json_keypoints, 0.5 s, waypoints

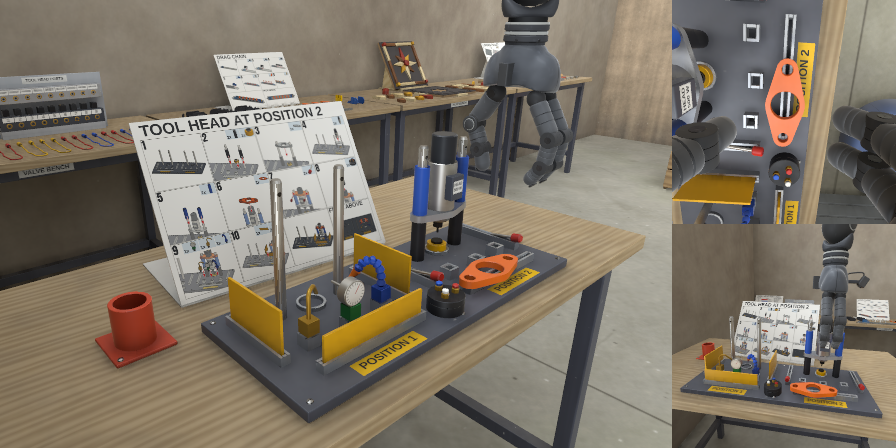R 713 -341 1009, 1 -1 -100, -98 -18 -1, 71, tips 0 -47 176, 15 46 178, -15 46 178. Base. Camera 180 291 1213, 80 -48 -36, -51 -86 0
{"arm": {"points": [711.7, -340.0, 1129.3, 757.3, -332.3, 1009.6, 668.3, -349.0, 1008.9], "thumb": [0.0, -47.5, 176.4], "index": [15.2, 45.6, 178.1], "middle": [-15.2, 45.5, 177.8]}, "base": [0.0, 0.0, 0.000]}

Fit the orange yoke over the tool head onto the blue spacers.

{"arm": {"points": [707.5, -315.7, 996.1, 752.4, -307.3, 876.3, 663.3, -324.1, 876.0], "thumb": [0.0, -46.9, 176.3], "index": [15.2, 46.0, 178.2], "middle": [-15.2, 45.9, 177.9]}, "base": [-0.1, -0.1, 0.000]}
